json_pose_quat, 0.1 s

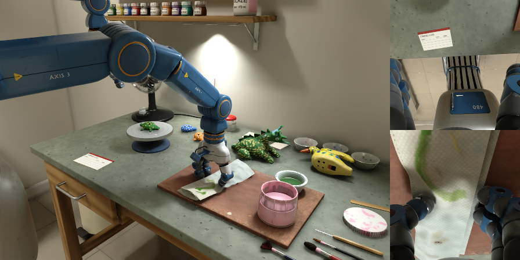R 613 -292 35, 1 1 -100, 13 99 2, 47, tips 0 -36 115, 15 34 117, -15 34 118. L 513 51 298, 0 0 -100, 0 -100 0, 115, tips 0 72 116, 15 -71 117, -15 -71 117. Camera -23 -741 491, 72 59 -37, 63 -78 -1
{"right": {"position": [0.613, -0.292, 0.035], "rotation": [0.004, 0.064, 0.998, 0.008], "gripper": 0.047, "thumb": [0.000, -0.036, 0.115], "index": [0.015, 0.034, 0.117], "middle": [-0.015, 0.034, 0.118]}, "left": {"position": [0.513, 0.051, 0.298], "rotation": [0.000, 1.000, 0.000, 0.000], "gripper": 0.115, "thumb": [0.000, 0.072, 0.116], "index": [0.015, -0.071, 0.117], "middle": [-0.015, -0.071, 0.117]}}

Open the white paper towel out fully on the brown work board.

{"right": {"position": [0.612, -0.295, 0.030], "rotation": [0.002, 0.064, 0.998, 0.010], "gripper": 0.060, "thumb": [0.000, -0.046, 0.116], "index": [0.015, 0.035, 0.117], "middle": [-0.015, 0.035, 0.118]}, "left": {"position": [0.514, 0.050, 0.298]}}
